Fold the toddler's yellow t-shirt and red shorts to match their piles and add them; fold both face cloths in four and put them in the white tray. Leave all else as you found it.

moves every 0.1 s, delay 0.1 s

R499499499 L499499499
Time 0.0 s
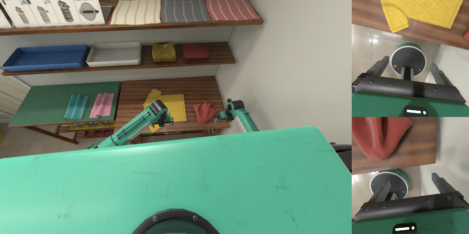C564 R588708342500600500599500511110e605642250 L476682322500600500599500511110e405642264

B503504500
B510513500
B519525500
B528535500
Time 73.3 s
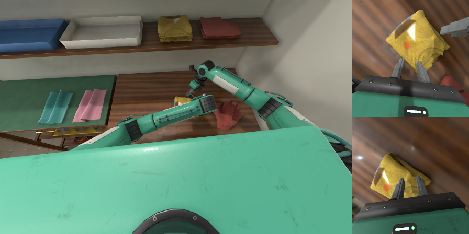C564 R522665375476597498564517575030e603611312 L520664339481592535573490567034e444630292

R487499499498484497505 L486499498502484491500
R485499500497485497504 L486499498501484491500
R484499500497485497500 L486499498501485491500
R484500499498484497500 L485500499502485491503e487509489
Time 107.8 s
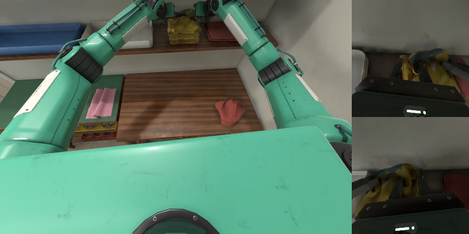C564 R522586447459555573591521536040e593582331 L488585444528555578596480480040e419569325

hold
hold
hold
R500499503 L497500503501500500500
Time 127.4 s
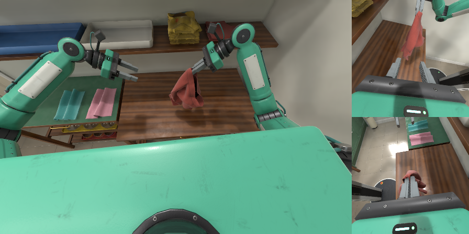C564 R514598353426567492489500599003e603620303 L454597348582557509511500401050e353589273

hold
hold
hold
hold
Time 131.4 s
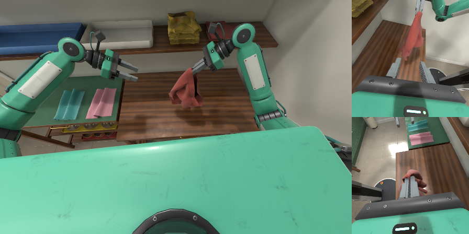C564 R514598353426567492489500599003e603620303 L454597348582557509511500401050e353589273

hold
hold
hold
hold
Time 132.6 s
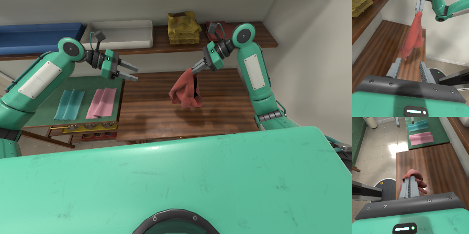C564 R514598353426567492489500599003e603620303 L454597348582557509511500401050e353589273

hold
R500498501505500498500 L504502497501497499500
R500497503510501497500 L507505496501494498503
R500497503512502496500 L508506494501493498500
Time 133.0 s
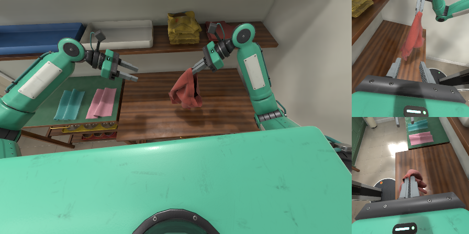C564 R514597353427568495489496599003e603619304 L455598348582556512514500401050e352590271

R501497503512502496500 L509506494501493498495
R501497504512502496500 L509506494502493498500
R501497505512502496500 L508506495502493497500
R501497504512502496500 L508506495501493497500
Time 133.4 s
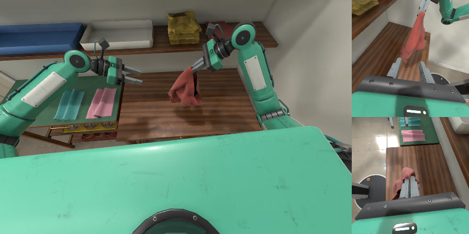C564 R514596356432572511492477597003e605618304 L459601346582553522525502403048e351591267

R501497504513502496500 L509506493501493497500
R501497504513502496500 L508506494502493498500
R501497504512502496500 L508506494502493498500
R501498504512502496500 L509506495501493497503
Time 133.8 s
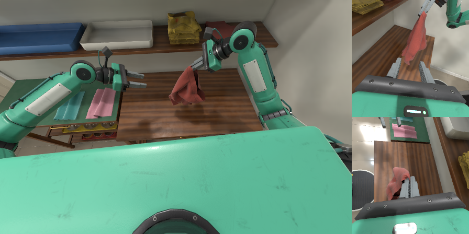C564 R514596358437573527493460592003e607617304 L462604344581549532535503406048e350593264

R500498504512502497500 L509506494501493497497
R500497504512502496500 L508506494501493498500
R501497504512502496500 L508506493502493498500
R501497504512502496500e500503498 L508506494502493497500
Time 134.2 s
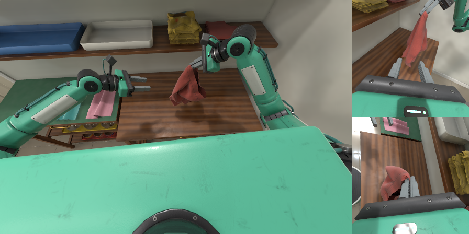C564 R514595360442571541492446584003e608616303 L466607342579545541545503411045e351596261

R501497504512503496500 L509506493501493497500
R500497504512503496500 L509506494501493497500e505512496
R501498504512502496500 L509506494502493497500
R501498504512502496500 L508506494502493498503
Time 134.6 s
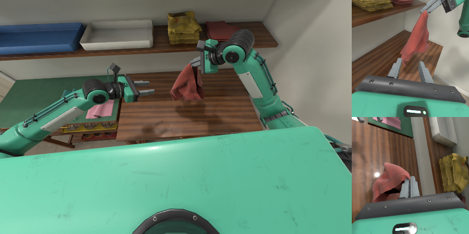C564 R514594362447566553492434575003e608617302 L469610340577542549553502415045e353602259

R501497504513502496500 L508505494501493498500
R501497504513502496500 L508506495501493497495
R501498503512502496500 L509506495502493497494
R501497503512502496500 L509506495502493498500
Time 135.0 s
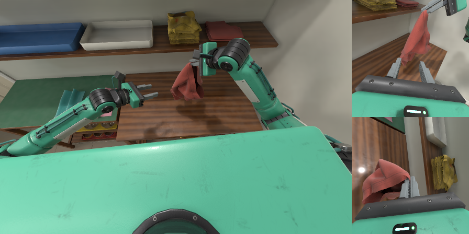C564 R515594365453559566489422562003e609618301 L472613338573538557561501421042e358612255

R501497504512502496500 L508506494501493498500
R500497504512502496500 L508506494501493497500
R500497503512502496500 L508505495502493497500
R500497503513502497500 L508506495502493498500
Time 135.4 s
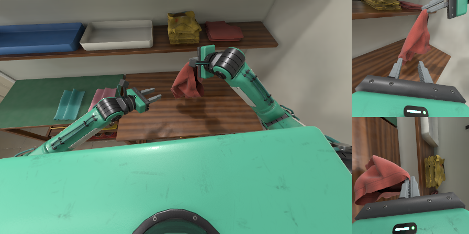C564 R515593367458550576486414548003e610619299 L476615336568534565569500428042e366623249

R501497504512502497500 L508505495501493498503e521523487
R501498502507501498500 L506503496501495498500e514514492
R500498500503500499500 L502501498501498499495e505505497
L500500499
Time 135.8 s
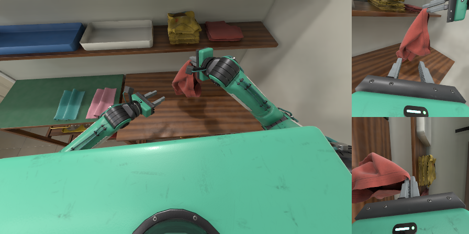C564 R515592368462540583483409537003e610620298 L478617335563531571575500434045e371629245

hold
hold
hold
hold
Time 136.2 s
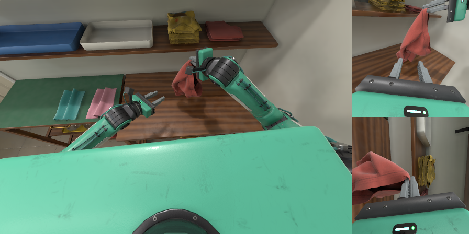C564 R515592368462540583483409537003e610620298 L478617335563531571575500434040e372629245

hold
L501499498
hold
hold
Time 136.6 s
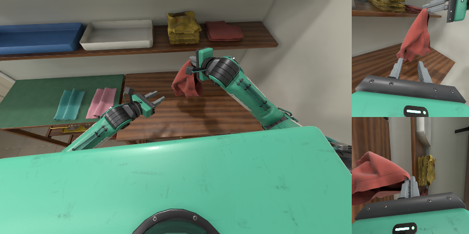C564 R515592368462540583483409537003e610620298 L478617335563531571575500434040e372629244

hold
hold
hold
hold
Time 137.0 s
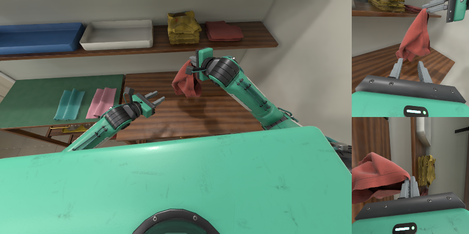C564 R515592368462540583483409537003e610620298 L478617335563531571575500434040e372629244

hold
hold
hold
hold
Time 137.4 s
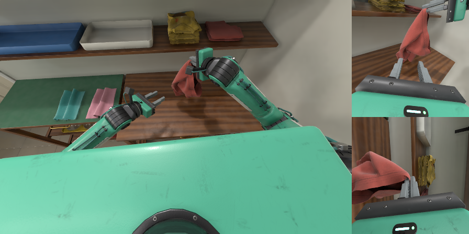C564 R515592368462540583483409537003e610620298 L478617335563531571575500434040e372629245

hold
hold
hold
hold
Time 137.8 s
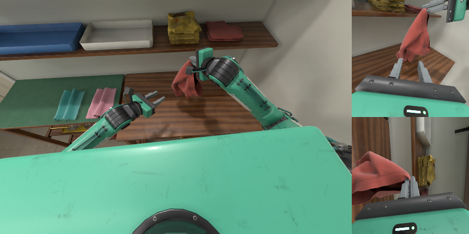C564 R515592368462540583483409537003e610620298 L478617335563531571575500434040e372629245

hold
hold
hold
hold
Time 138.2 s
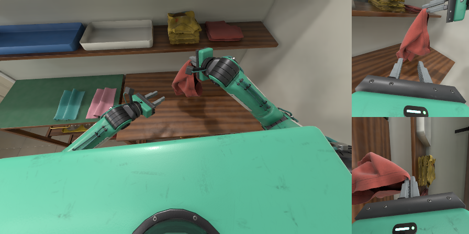C564 R515592368462540583483409537003e610620298 L478617335563531571575500434040e372629245

hold
hold
hold
hold
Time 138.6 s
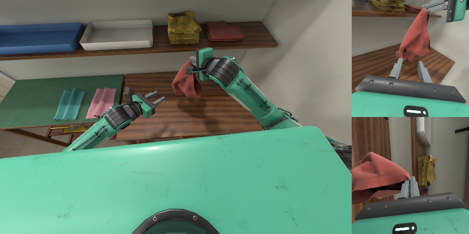C564 R515592368462540583483409537003e610620298 L478617335563531571575500434040e372629245

hold
hold
hold
hold
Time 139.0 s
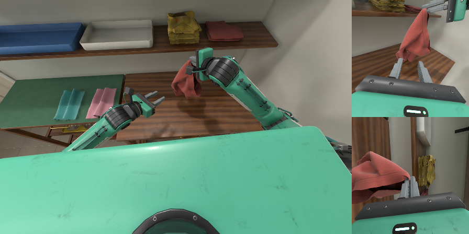C564 R515592368462540583483409537003e610620298 L478617335563531571575500434040e372629245

hold
hold
hold
hold
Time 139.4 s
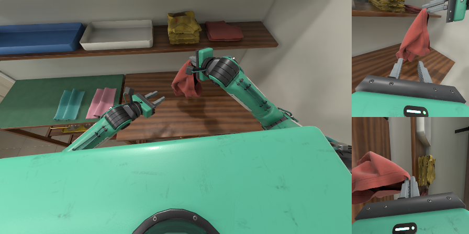C564 R515592368462540583483409537003e610620298 L478617335563531571575500434040e372629245

hold
hold
hold
hold
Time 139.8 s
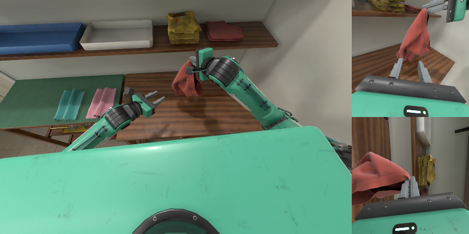C564 R515592368462540583483409537003e610620298 L478617335563531571575500434040e372629245

R500499500497504504500 L501499499500499500500
R499498501494507509500 L503498500501498499503
R498498501494509511500 L504497500
R499497500494509511500 L503498501502498499494
